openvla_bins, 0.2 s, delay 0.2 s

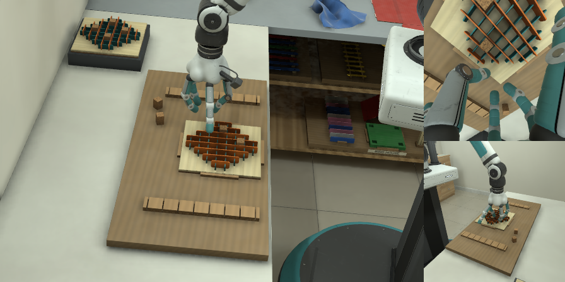R -17 -89 1657, -8 79 60, -97 -20 12, 33, tips 0 -25 147, 113 -37 129, 15 20 147, -14 20 147, -113 -36 129. Camera 1068, 7 -78 -63

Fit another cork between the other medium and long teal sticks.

101 115 141 133 103 109 54 128 128 128 128 128 128 128 128 128 128 128 128 128 128 128
